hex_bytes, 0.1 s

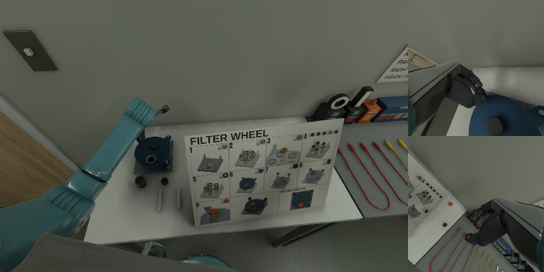R 507 277 259, 0 100 0, -21 0 98, 34, tips 15 22 125, 24 72 125, 6 71 125. L -249 551 428, 0 100 0, 82 0 -57, 20, tips 16 -28 125, 24 -63 126, 6 -64 126. Base. Head 10 52. Camera 620, 0 79 61, 100 0 0

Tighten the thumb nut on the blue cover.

800800800800800800A3E8008008008008008008008008008008008007FA807A87F828027CF7EB7FB8187F58008117F9800800800800800
